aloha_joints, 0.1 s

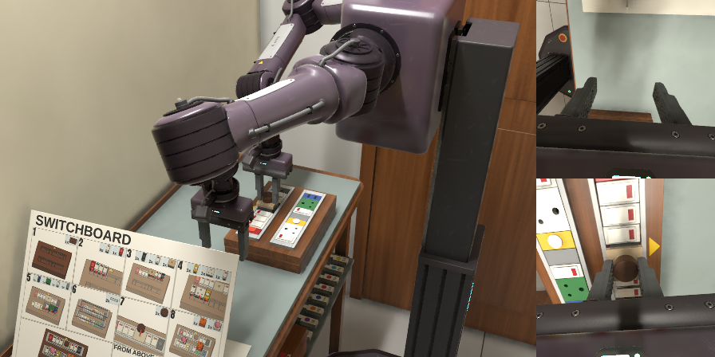R joints 76 21 -110 107 -70 -20 84, 335 -42 108, 0 0 -100, 100 1 0, 29. L joints 96 71 -123 134 -69 -17 -120, 294 261 180, 0 0 -100, 100 2 0, 70. Torso joints 845. Base. Camera -171 1081 935, 35 -77 -53, -91 -40 -1
[1.684, 1.242, -2.148, 2.342, -1.198, -0.296, -2.091, 0.63, 1.319, 0.364, -1.912, 1.861, -1.217, -0.349, 1.466, 0.26, 0.845, 0.000, 0.000, 0.000]

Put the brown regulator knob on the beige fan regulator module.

[1.684, 1.242, -2.148, 2.342, -1.198, -0.296, -2.092, 0.63, 1.308, 0.362, -1.919, 1.851, -1.206, -0.358, 1.458, 0.00, 0.845, 0.000, 0.000, 0.000]
